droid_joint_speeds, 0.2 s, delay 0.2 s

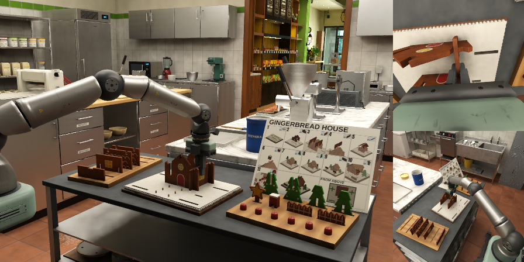R joints 28 65 -5 50 5 65 -26, 648 -352 80, 0 0 -100, -10 -99 0, 7. Torso joints 580. Base. Camera -559 -1045 525, 84 50 -20, 51 -86 1

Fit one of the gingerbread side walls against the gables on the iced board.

[0.00, 0.00, 0.00, 0.01, 0.00, 0.00, 0.00, 0.80, 0.000, 0.000, 0.000, 0.00]
